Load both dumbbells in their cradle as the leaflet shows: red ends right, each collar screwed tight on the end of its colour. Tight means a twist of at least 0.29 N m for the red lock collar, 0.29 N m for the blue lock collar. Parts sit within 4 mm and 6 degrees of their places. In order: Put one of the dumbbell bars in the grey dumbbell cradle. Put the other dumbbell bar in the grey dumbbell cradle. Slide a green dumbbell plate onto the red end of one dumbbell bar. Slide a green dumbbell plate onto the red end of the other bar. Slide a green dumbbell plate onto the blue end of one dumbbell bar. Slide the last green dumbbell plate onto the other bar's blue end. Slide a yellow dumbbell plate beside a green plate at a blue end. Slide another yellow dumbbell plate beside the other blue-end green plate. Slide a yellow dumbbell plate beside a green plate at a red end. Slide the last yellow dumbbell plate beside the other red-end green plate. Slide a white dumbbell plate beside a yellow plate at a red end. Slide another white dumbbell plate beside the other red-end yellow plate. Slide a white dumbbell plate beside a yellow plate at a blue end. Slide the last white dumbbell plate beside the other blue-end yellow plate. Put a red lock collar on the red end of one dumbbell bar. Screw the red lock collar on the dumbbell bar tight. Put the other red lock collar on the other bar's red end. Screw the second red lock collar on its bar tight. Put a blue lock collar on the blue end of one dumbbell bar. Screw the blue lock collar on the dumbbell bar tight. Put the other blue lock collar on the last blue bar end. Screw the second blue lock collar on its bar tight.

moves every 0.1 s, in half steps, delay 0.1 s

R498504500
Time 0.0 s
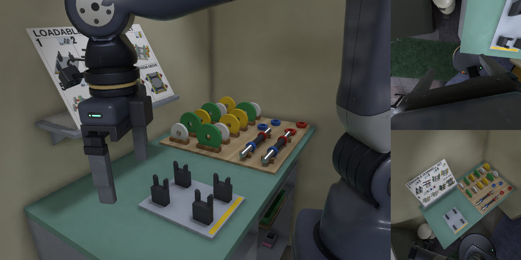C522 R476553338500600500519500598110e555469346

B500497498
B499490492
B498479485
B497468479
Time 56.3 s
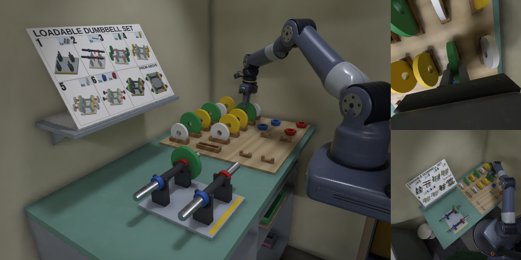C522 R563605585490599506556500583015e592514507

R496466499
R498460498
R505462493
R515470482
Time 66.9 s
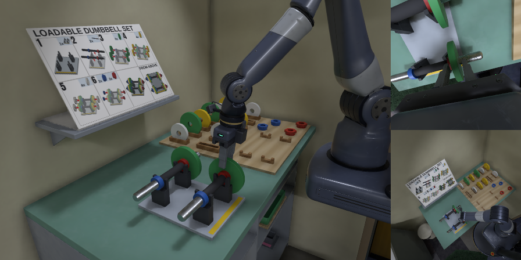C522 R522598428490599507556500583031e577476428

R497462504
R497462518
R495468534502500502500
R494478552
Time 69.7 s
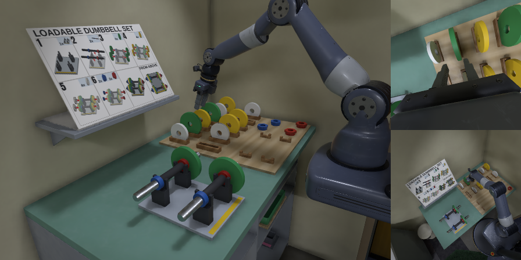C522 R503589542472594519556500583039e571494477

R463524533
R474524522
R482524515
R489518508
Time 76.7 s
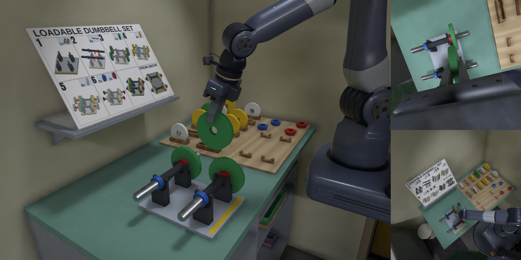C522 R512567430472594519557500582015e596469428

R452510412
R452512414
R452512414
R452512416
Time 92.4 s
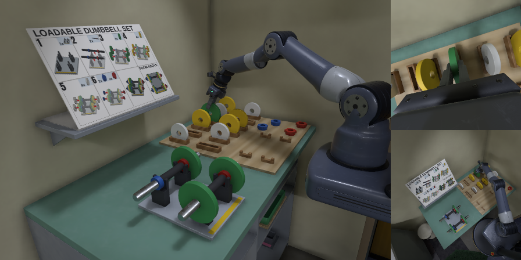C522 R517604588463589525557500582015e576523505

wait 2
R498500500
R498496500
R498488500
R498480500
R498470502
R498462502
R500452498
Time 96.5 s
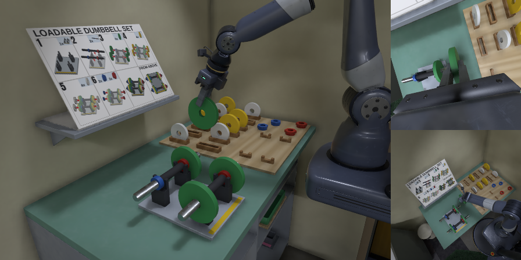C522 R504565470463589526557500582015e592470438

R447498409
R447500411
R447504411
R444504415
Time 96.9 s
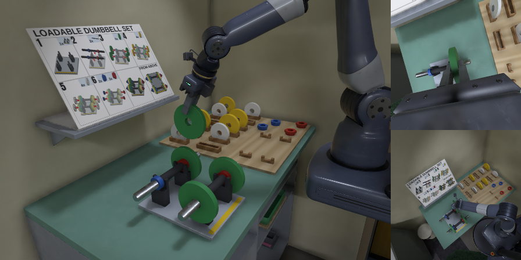C522 R493566451463589526557500582015e585473433

R442506416
R441508418
R441510418
R439510420
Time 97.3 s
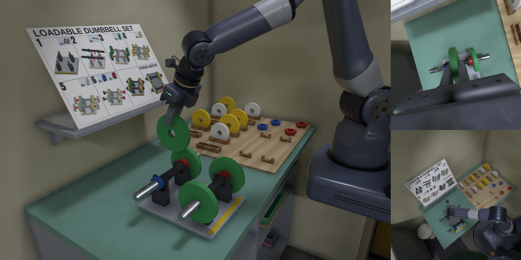C522 R481568432463589526557500582015e574478426

R439508420
R439510422
R441512424
R444518431
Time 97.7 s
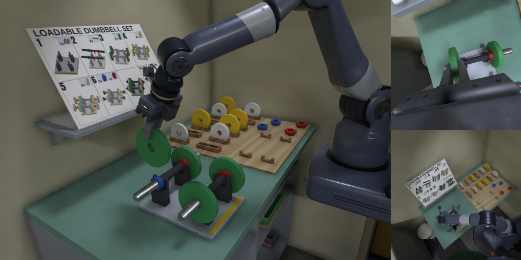C522 R469571415463589526557500582015e563487418

R449524436
R454532445
R458536453
R467542465
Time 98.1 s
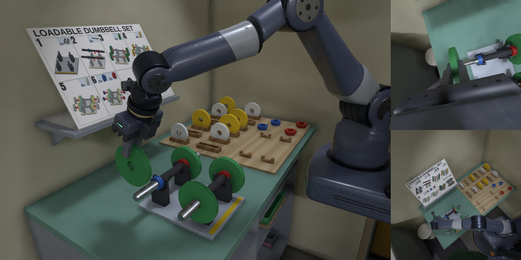C522 R458577401463589526557500582015e553498410

R476548474
R484552483
R490552488
R495550495
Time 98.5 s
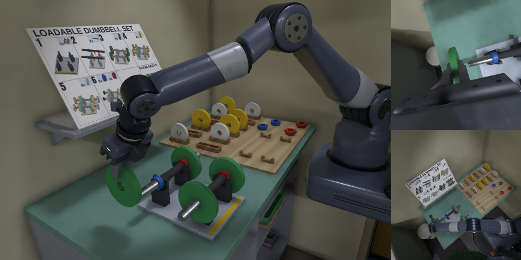C522 R453587396462589526557500582015e547507406

R500546500
R503536505
R503528507
R504516511
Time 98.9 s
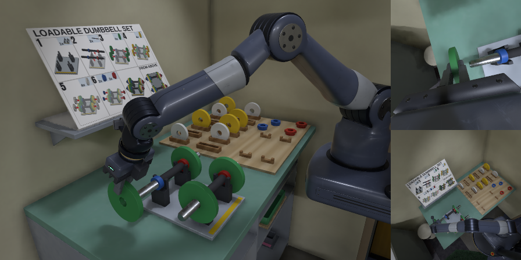C522 R453598396462589525557501582015e544511406

R506508511
R504500511
R505500509
R501498506
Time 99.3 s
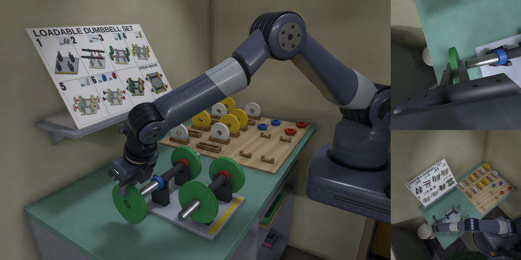C522 R455601398462589525557500582015e545510407

R500496502
R498496500
hold
hold
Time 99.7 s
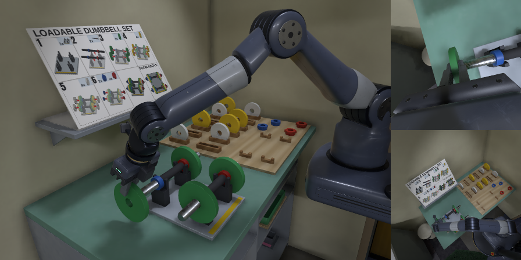C522 R456601399462589525557500582015e545509407

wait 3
R496496497
hold
hold
R496498497
hold
hold
R498498500
R500498502
R501496506
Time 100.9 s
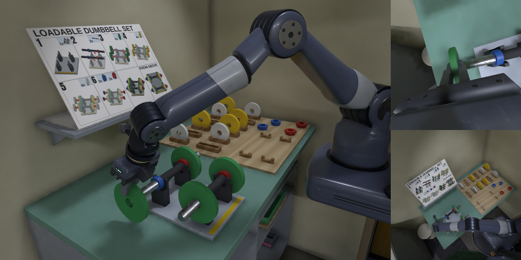C522 R456601399462589525557500582015e545509407

R501496506
R503498507
R503498507
R503496507
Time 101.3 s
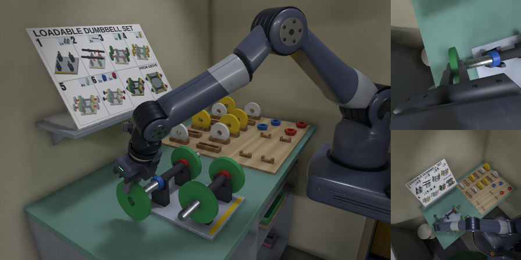C522 R457601401462589525557500582015e546508408

R503496507
R503498509
R503498509
R503496509
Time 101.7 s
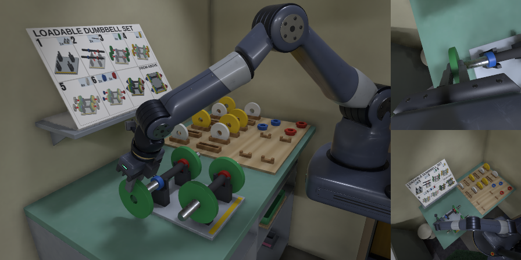C522 R458601403462589525557500582015e546507409

R505496507
R503498507
R503498509
R503498509
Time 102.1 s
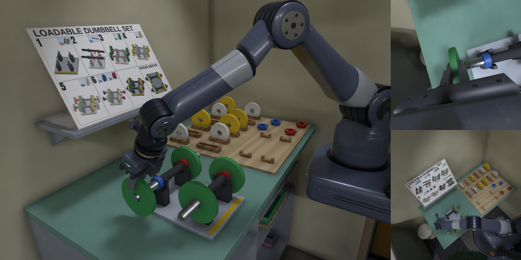C522 R459600405462589525557501582015e547505410

R503496509
R503496507
R505498507
R505498507
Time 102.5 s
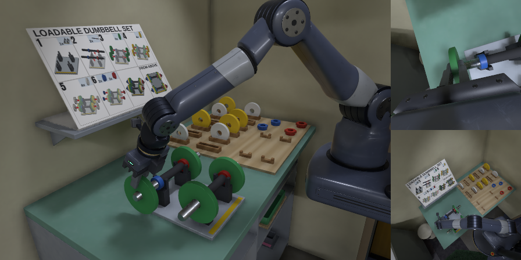C522 R461600407462589525557500582015e548504411

R503498509
R503498509
R503498509
R503496507
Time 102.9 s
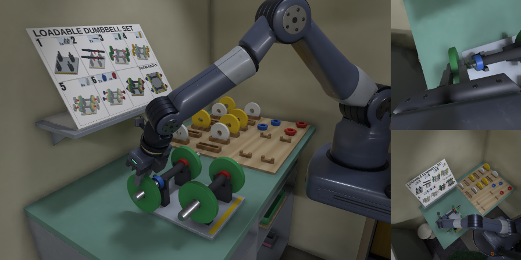C522 R462601409462589525557500582015e548502412

R503496507
R505498507
R505500509
R503498509
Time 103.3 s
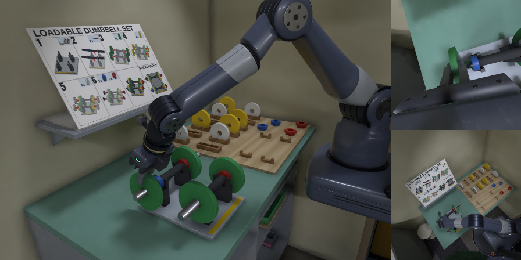C522 R464601411462589525557501582015e549501413

R503498509
R505496509
R505496509
R503496507
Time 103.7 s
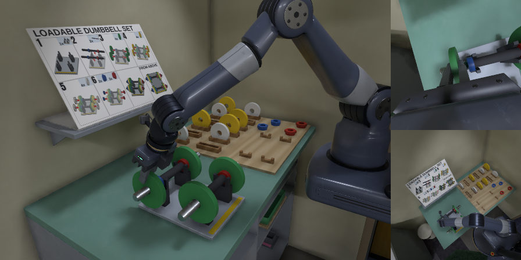C522 R465600413462589525557500582015e550500414

R503498507
R503498509
R503498509
R503498507
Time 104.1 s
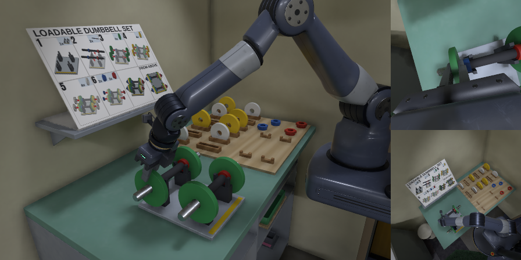C522 R466601415462589525557500582015e551499415

R505498507
R505496509
R503496509
R501498506
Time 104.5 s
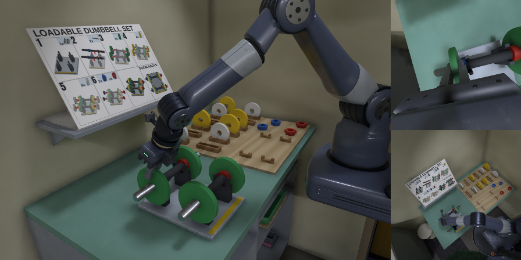C522 R468601417462589525557500582015e551498416

R501498504
R501498504502502498500
hold
hold
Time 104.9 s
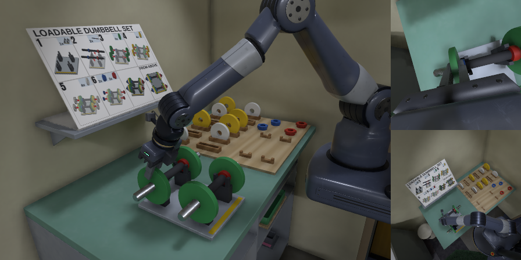C522 R468600417462589525557501582015e552497417

R500504502502500498515
R498502502502500498512
hold
hold
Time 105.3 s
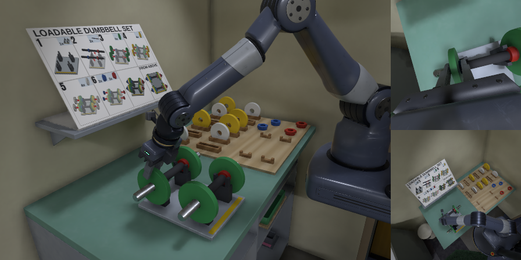C522 R468600418462589526557501582027e552497417

R496508497500500498500
hold
hold
hold
R498500498
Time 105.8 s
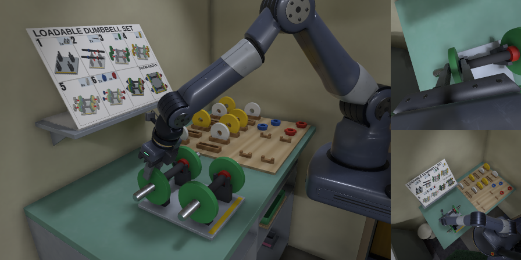C522 R468600418463589526557500582027e551497417

R501494496500500500504
R505484495
R507478493
R511470492
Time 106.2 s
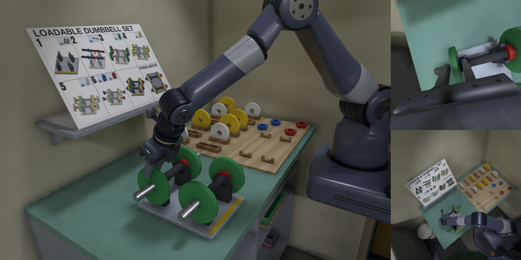C522 R469597417462589526557500582031e553496416

R517464494500498498500
R521466505500494498500
R525474520499490496508
R528482541499484494500
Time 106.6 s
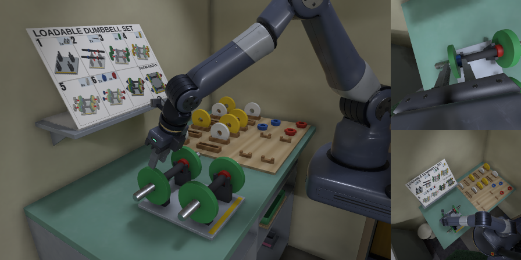C522 R474590417462589525554500584032e559490417

R532488555499478492509
R536494570499472492500
R537498578499470490507
R540500583498470490500
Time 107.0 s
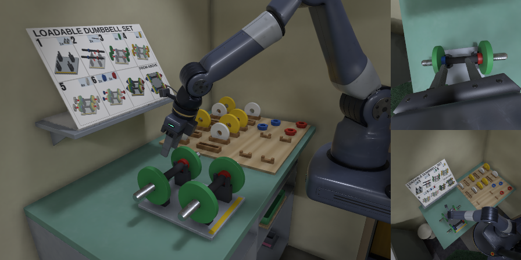C522 R481587428463591518541498591046e566483425

R540500583498470490507
R542500585499468490500
R540500585499468490507
R542500585499470490500
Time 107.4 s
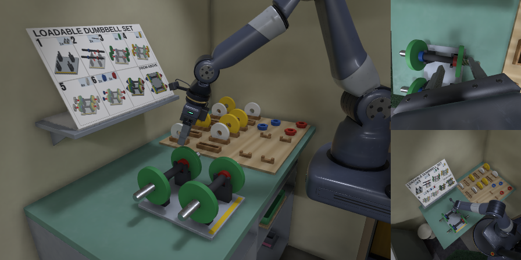C522 R492586449468594508516498599064e572479435

R544500583499470490507
R544500585499468490500
R542500583499468490506
R540502585502470488500
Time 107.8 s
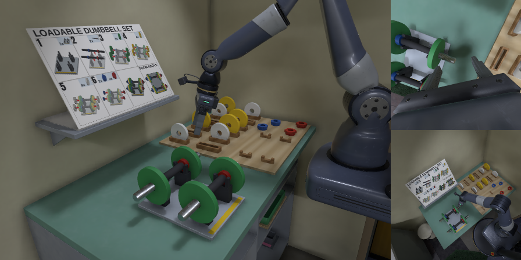C522 R502585467473596500492498600079e576478445

R540502585502470488506
R538504585501470490500
R538504585501472490504
R538508585503472490500
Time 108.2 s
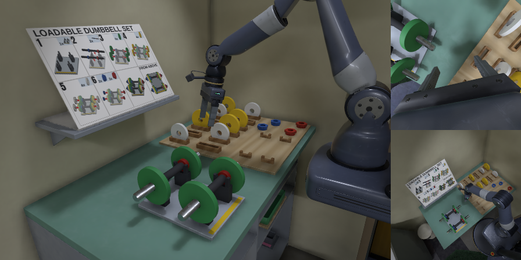C522 R511585486481598495470499595090e578479453

R536508582505472493504
R535508580505474493500
R534510584505474493503
R532510584507474493500
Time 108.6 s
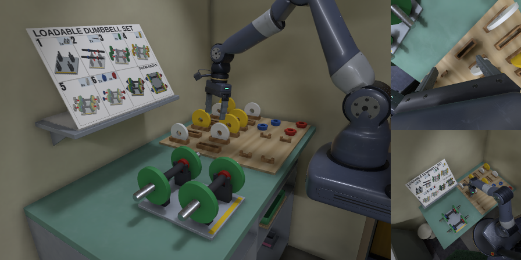C522 R520586504488599494451499587098e579481462

R532510584507474493504
R532508584505474493500
R534508584505474493504
R534510582505474493500
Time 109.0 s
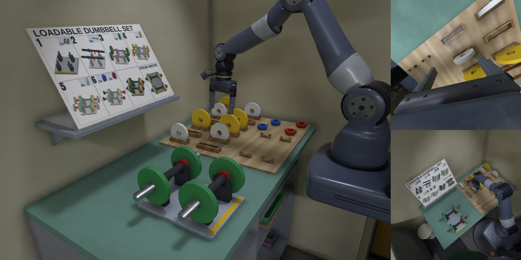C522 R528587522493600496435499576105e579486471

R532512582507474493503
R529516575505478493500
R523520562505482495500
R517528549505484497500
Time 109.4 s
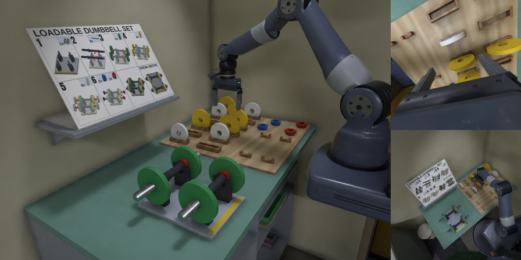C522 R535589537498600498423500564109e579491480

R511532534503488496500
R505540519
R501544508
R499540504502500500500
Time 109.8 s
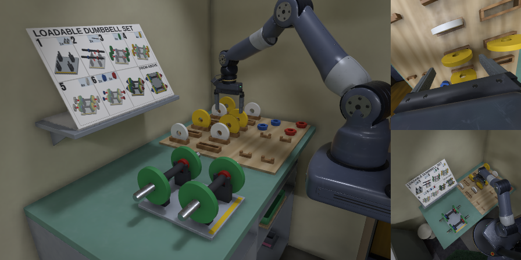C522 R538597545501600500418501557109e578496486

R498532502
R496524499
R496518497
hold
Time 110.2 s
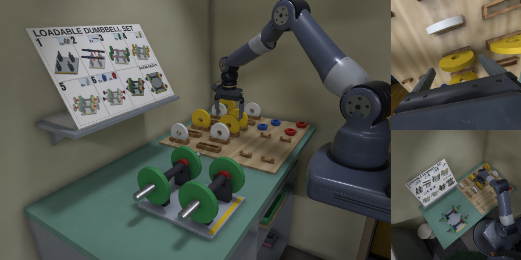C522 R538603546500600501418500557109e577499488

hold
hold
R496506501
R496508501
R498514500
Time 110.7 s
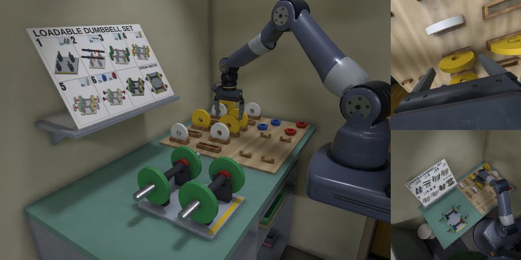C522 R538604546500600501418500557109e577499488

R498518498
R498522498
R496524499498498500500
R496526501
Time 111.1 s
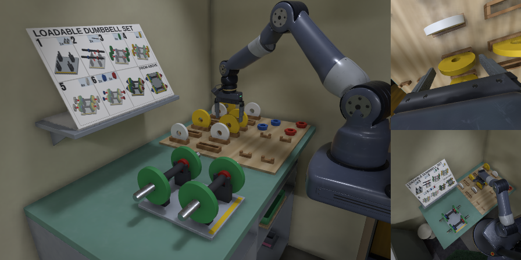C522 R538607545500600501418500557109e576501489

R498528502
R498526500
R496524497
R496524499
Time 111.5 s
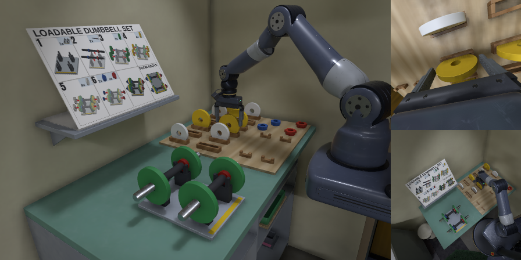C522 R538612546500600500417500556109e575504491

R496524499
R498522500
R498518500
R498514500
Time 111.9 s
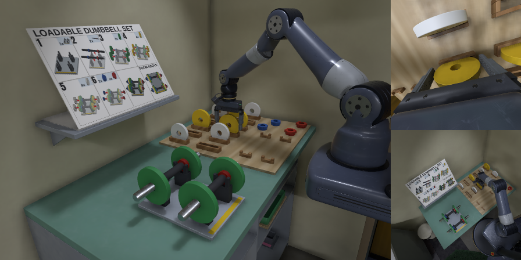C522 R538616545500600500417500556109e574506492

R496510501
hold
hold
R498502500500500500460
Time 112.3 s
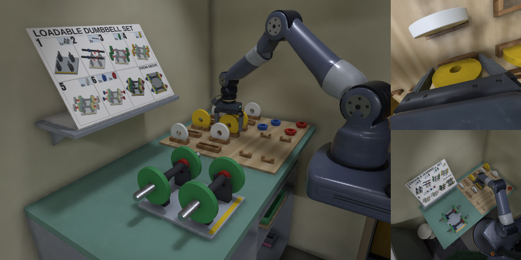C522 R538618546500600500417500556109e573507493

R498502500500500500460
R498504500500500500460
R496504499500500500490
R496504499500500500490
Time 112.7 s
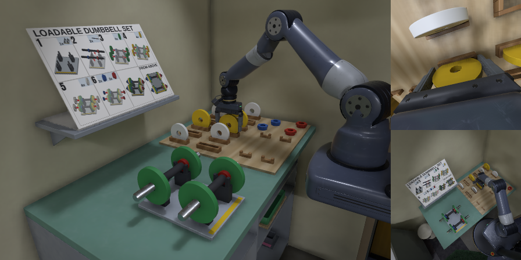C522 R538618545500600500417500556102e574507493

R496504499500500500490
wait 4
R496500499
R496498499
R496490499
R498480500
R498472502
R498468502
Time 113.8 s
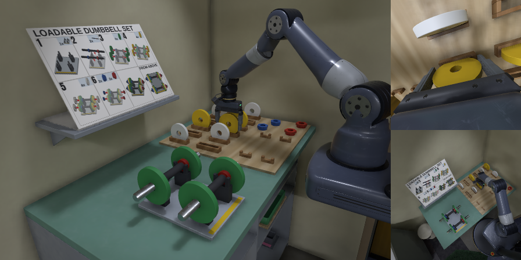C522 R538616545500600499417500556102e574506492

R496456499
R496448497
R499444494
R499438492
